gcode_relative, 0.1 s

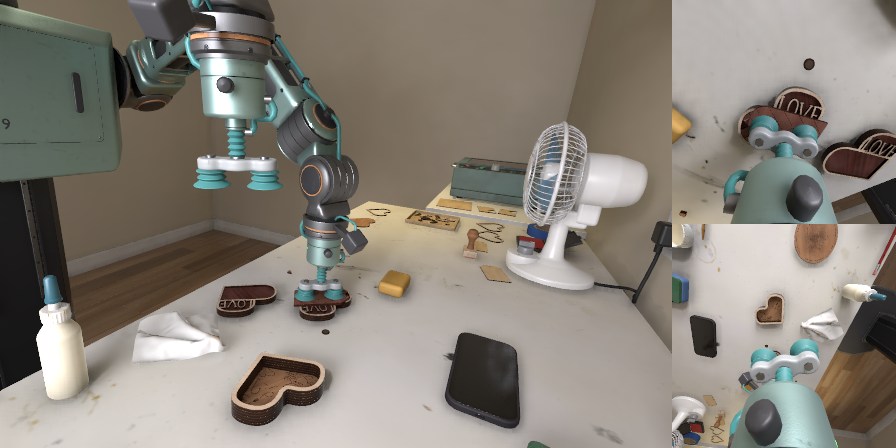R 627 -97 225, 1 5 -100, -88 -47 -4, 40. L 620 108 16, -1 -1 -100, -78 -62 1, 0. Camera 837 -352 288, -38 88 -28, 91 42 7

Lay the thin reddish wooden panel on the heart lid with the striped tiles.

T2 G91 G1 X0.0 Y0.0 Z0.0 A0.0 B0.0 C0.0 S40.0
